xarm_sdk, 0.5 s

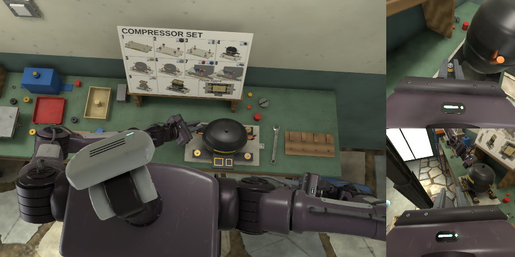R 175 -368 250, 19 90 -40, 98 -21 0, 24. L 437 -102 60, 42 -74 -52, -87 -49 1, 12. Base. Camera -10 -103 1339, 32 2 -95, 5 -100 0
right.set_servo_cartesian([174.9, -368.0, 250.1, 179.9, -66.3, 78.2])
right.set_gripper_position(185)
left.set_servo_cartesian([437.4, -102.4, 59.9, 179.1, -58.6, -59.6])
left.set_gripper_position(96)
base.move(0.0, 0.0, 0.0)

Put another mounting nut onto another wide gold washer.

right.set_servo_cartesian([174.8, -368.1, 250.2, 179.9, -66.2, 78.2])
left.set_servo_cartesian([437.3, -101.0, 57.1, 179.3, -58.0, -79.7])
left.set_gripper_position(74)
base.move(0.0, -0.2, 0.0)
